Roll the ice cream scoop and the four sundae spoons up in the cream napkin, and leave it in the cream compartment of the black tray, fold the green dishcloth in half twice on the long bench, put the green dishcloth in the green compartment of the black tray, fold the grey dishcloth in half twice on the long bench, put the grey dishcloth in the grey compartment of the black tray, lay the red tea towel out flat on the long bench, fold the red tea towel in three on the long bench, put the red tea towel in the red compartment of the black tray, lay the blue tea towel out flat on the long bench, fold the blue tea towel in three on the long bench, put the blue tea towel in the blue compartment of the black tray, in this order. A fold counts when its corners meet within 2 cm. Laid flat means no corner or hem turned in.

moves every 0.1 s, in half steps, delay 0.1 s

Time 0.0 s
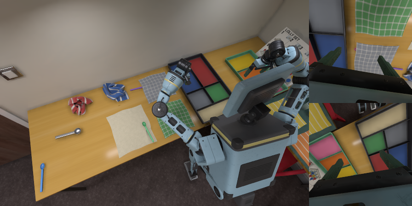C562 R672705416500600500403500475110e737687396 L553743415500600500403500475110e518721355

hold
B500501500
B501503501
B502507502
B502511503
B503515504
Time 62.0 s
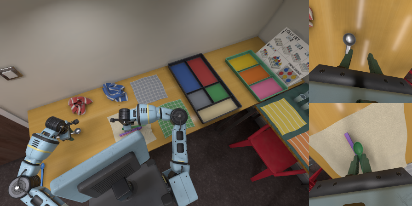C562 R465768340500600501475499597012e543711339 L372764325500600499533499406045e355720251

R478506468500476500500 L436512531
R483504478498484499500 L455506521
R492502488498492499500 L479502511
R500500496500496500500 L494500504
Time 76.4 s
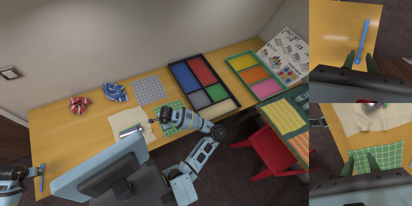C562 R524758341499600501459499591040e597719319 L336769265500600501403500474033e344730190

hold
hold
L502510501
L502522501
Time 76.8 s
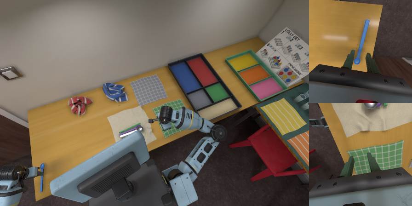C562 R524758341499600501459499591040e597719319 L336769265500600501403500474033e344730190

L499538497
L497546497
L497540497
L498528499
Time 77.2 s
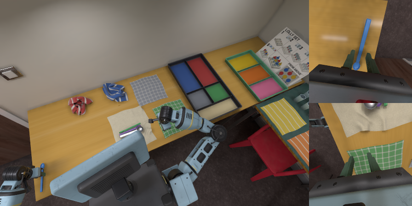C562 R524758341499600501459499591040e597719319 L336778265500600500403500474033e344731189

L500514500
L500504500
hold
hold
L500500500500500500492
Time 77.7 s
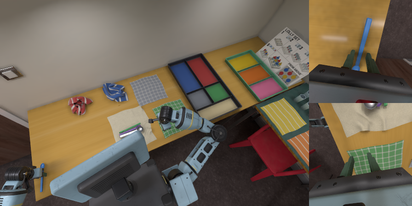C562 R524758341499600501459499591040e597719319 L336780265500600501403500474033e344731188

hold
L500500500500500500492
hold
L500500500500500500492
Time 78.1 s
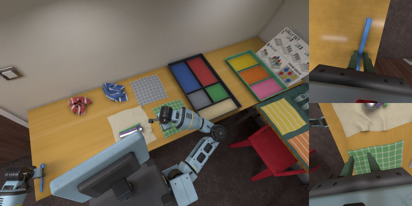C562 R524758341499600501459499591040e597719319 L336780265500600501403500474017e344731188

hold
L500500500500500500495
hold
L500500500500500500495
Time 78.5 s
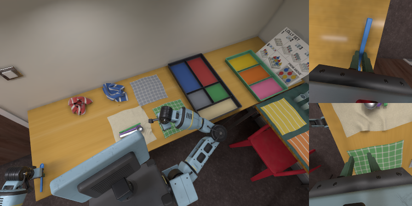C562 R524758341499600501459499591040e597719319 L336780265500600501403500474011e344731188

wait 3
L504478501
L509454505
L525438514500494500500
Re501500498 L544434526498486499500e493484534
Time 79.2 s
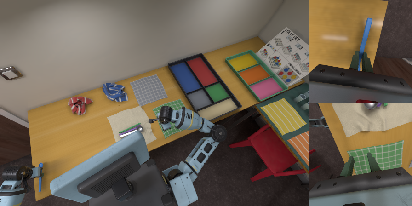C562 R524758341499600501459499591040e597719319 L337774266500600501404500473011e344731189

L565448538498476499500
L580466548500470500500
L587478553500468500500
L584478554501468498500
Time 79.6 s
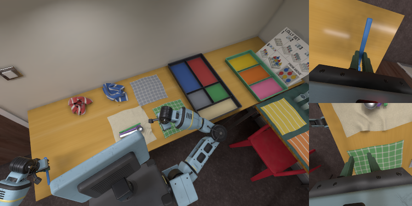C562 R524758341499600501459499591040e597718319 L352764274499600500410499456011e342728199

L583480552501466498500
L584484550501466498500e504482577
L584490550500466500500e508482574
L583494552500466500500e512486580
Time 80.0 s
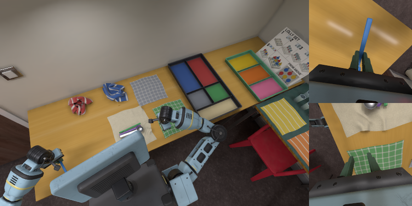C562 R524758341499600501459499591040e597719319 L370760286500600500424500435011e342725215

L584500554501464498500e519490584
L586500555501464498500e523488584
L587502553500464500500
L584506548500464500500
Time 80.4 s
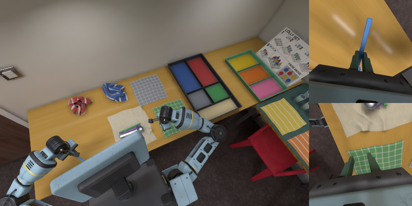C562 R524758341499600501459499591040e597719319 L389759297500600500444500417011e346722233

L584508550501466498500
L583508552501466498500
L583508552500464500500e548486575
L583506547502464501500
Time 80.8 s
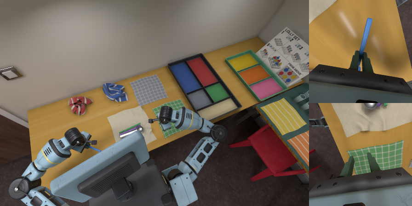C562 R524758341499600501459499591040e597719319 L407761308500600499468499405011e355721251

L585502546502466501500
L585504546500466500500
L586502549500464500500
L587500551503464499500
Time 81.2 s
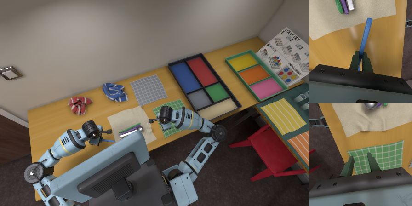C562 R524758341499600501459499591040e597718319 L426762319499600499494499400011e367718266

L587500551503466499500
L586504550502466501500
L586506550500464500500
L585508552500466500500e589492541
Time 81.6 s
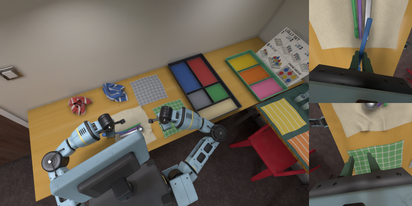C562 R524758341499600501459499591040e597718319 L445762330499600499521500402011e384717279

L581516551502470501500
L575524544503476499500
L557532531
L538532517
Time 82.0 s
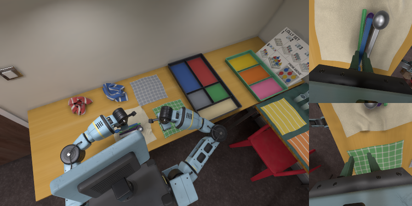C562 R524758341499600501459499591040e597718319 L462767340500600499540499408011e404717287

L519522507502500501500
hold
hold
hold
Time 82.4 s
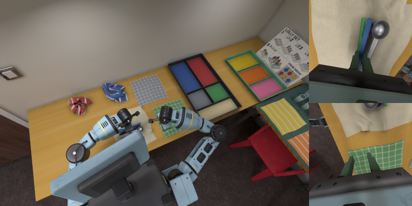C562 R524758341499600501459499591040e597718319 L465770341499600500541500409011e409720289

L501512498500498500500
L501522498500496500500
L500518500
hold
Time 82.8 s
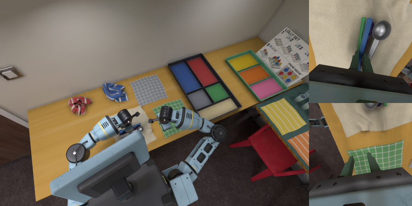C562 R524758341499600501459499591040e597718319 L465773341499600500542500409011e409721289

hold
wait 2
L501504498
L503508499
L502508501
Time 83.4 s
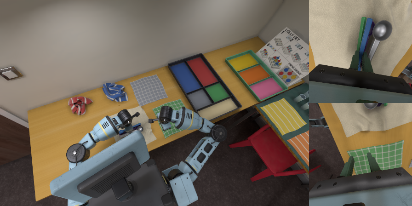C562 R524758341499600501459499591040e597718319 L465774341499600500542500409011e409722289

L502508501
L502508501
L500508500
L499506502
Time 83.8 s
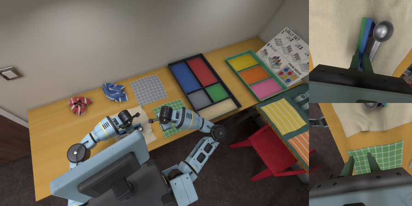C562 R524758341499600501459499591040e597718319 L466776341499600500542500409011e409723289

L499504502
hold
hold
hold
L501500498500500500514
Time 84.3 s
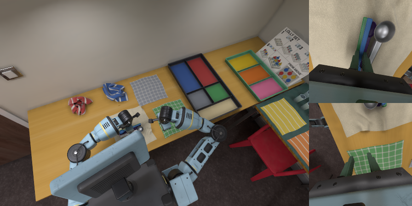C562 R524758341499600501459499591040e597718319 L466777342499600500542500409011e409723289

L500500500500500500508
L500500500
hold
hold
hold
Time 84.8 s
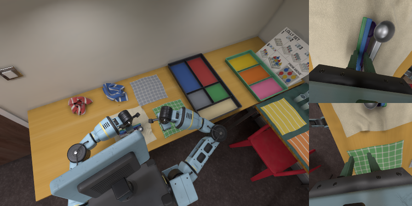C562 R524758341499600501459499591040e597718319 L466777341499600500542500409019e409723289

R498502499 L500480500
R495502496 L500460496500500500505
R485504488 L494450472
R476508478 L485452445500500500506
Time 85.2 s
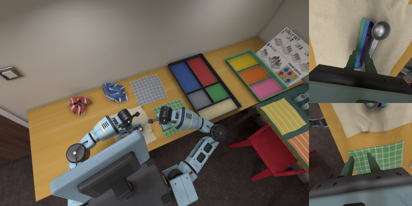C562 R523758340499600501459499591040e596718319 L466771340499600500542500409024e409721289

R467510470 L477466427
R464510467 L472480416498502499507
R464512467 L474486413
R465514469 L475488415498502499503
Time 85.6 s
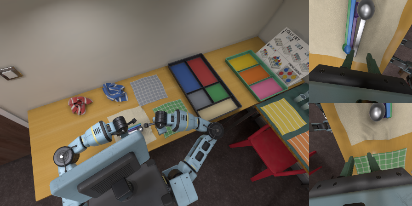C562 R516761334499600501459499591040e593717322 L461764324500600500541500409037e397717285

R471512476 L477494431
R481508484 L483498450
R490504492 L491500473
hold
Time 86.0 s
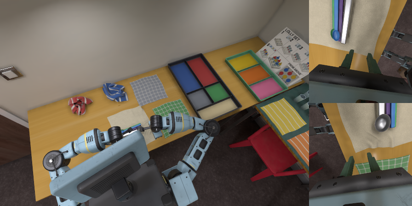C562 R511763329499600501459499591040e588717325 L457763311500600500541500409040e387716280

hold
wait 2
R497500501 L497500501 B499499500
R495500502 L495500502 B498498500
R494500504 L492500503 B497497500
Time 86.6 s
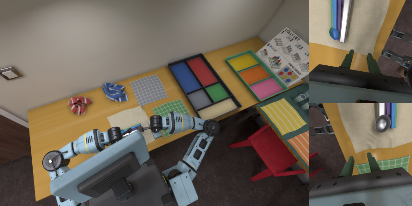C562 R510763329499600501459499591040e587717326 L457763310500600500541500409040e386716280

R492500503 L490500505 B496497500
R488500504 L489500506 B495496500
R485500505 L487500506 B495495500
R486500508 L484500507 B494494500
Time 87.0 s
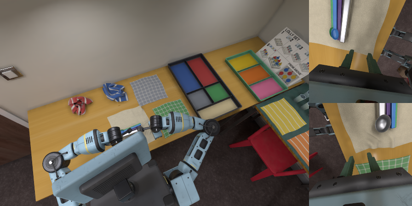C562 R510763329499600501459499591040e587716326 L456763311500600500541500409040e387716278

R483500511e482490508 L483500511 B493493501
R481500510 L481500510e487494490 B492493501
R479500509 L479500509 B491492500
R477500510 L477498510 B490491500
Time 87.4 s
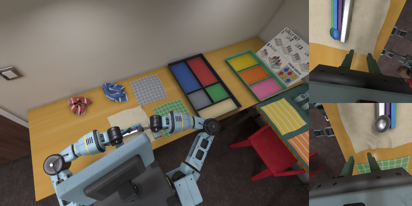C562 R510763330499600501459499591040e587715326 L456763311500600500541500409040e388716275

R477500510 L476500512 B490491500
R476500512 L476500512 B490490500
R473500513 L473500513 B489490500
R473500513 L473500515 B488489501
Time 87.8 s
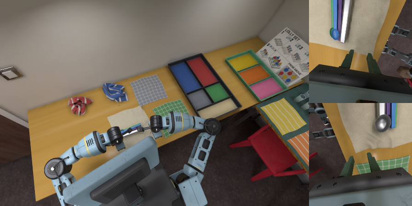C562 R511763329499600501459499591040e588714327 L457763311500600500541500409040e391716271

R472500513 L472500513 B488489501
R472500513500502500500 L472500513 B488489501
R471500514 L471500514500502500500 B488489500
R471500514 L471500514 B488489500
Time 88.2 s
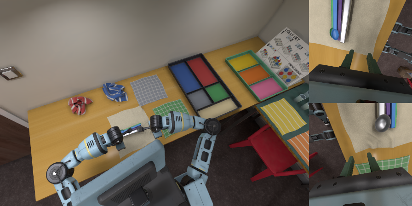C562 R511763329499600500459499591040e588714326 L457763311500600500541500409040e394717266

R471500514 L471500514 B488489500
R469500514 L470500516 B487488501
R471500514 L471500514 B487488501
R473500513 L472500513 B488489500
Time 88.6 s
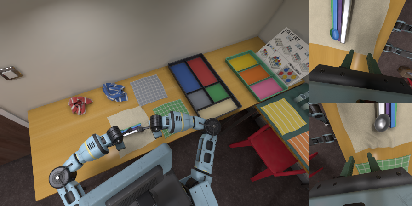C562 R511763330500600500459500591040e588713326 L457763311500600500540499408040e399717261

R472500513e474494505 L471500514 B488489500
R472500513e473492504 L471500514 B489490500
R473500513e473494504 L473500513 B489490501
R476500512 L476500512 B489490501
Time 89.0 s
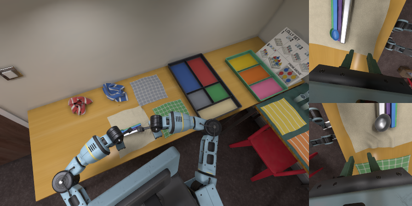C562 R511763330499600500459499591040e588713324 L457763311500600500540500409040e403718257

R476502512 L477502510 B490491500
R479500511 L479500511 B491491500
R479500511 L479500511 B491492500
R479500509 L479500509 B492493501
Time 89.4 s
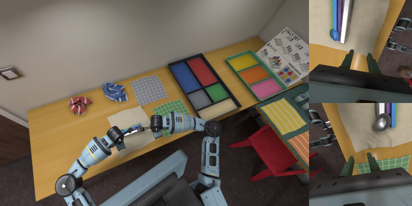C562 R511763330499600500459499591040e588712323 L457763311500600500540500409040e407718253

R483500506 L482500508 B493493500
R484500507 L484500509 B493494500
R488500508 L488500508 B494495500
R490498505 L490500505 B495496500
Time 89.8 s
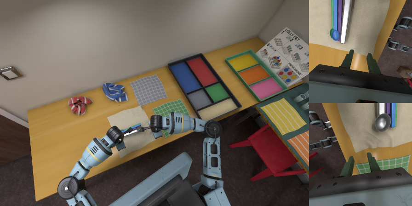C562 R511763330499600500459499591040e588712321 L457763311500600500541499409040e411719251

R490500505 L490500505 B496496500
R492502503 L492502503 B497497500
L495500502
R497500501
